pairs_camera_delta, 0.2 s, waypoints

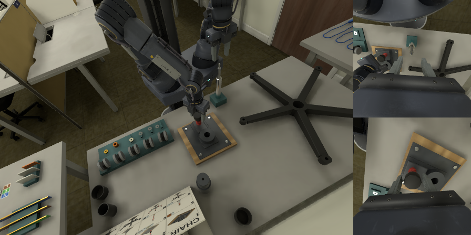R 102 -6 777, 18 57 80, 78 42 -47, 54. L 188 -270 696, 18 57 80, 90 -43 10, 50. Base. Camera 1426, -18 -57 -80

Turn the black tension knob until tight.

R: position x=+0 y=+0 z=+1 rotation rx=-4.6 ry=-13.0 rz=-18.5 | L: position x=+0 y=+0 z=+0 | base forward=+0 left=+0 turn_left=+0.0
